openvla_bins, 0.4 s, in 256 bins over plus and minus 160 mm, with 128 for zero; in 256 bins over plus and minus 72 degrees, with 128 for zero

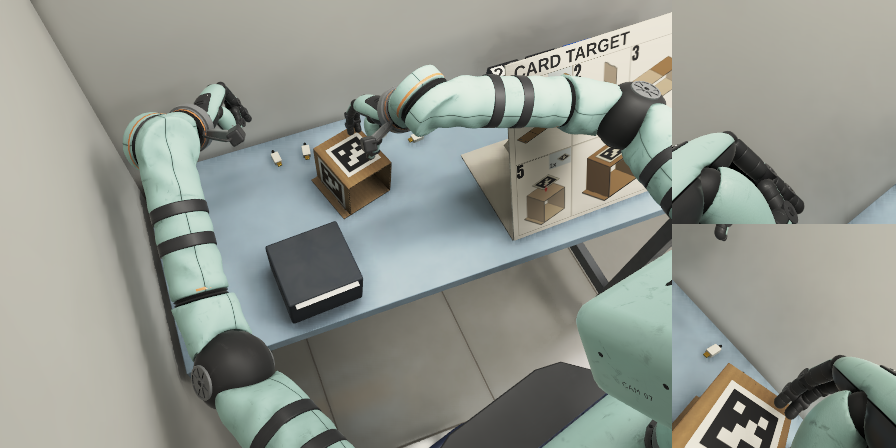R 42 -135 943, -10 54 84, -46 -77 44, 44, tips 12 11 105, 18 68 106, 4 68 106. L -139 -162 893, 47 17 86, 19 94 -29, 0, tips 18 -37 67, 14 -40 105, 5 -37 63. Base. Camera 872, -2 -49 -87

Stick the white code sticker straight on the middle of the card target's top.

143 146 65 128 128 128 186 128 124 128 128 132 128 128 132 128 128 128 128 128 128 128 0 128 128 128 128 128 128 128 128 128 128 128 128
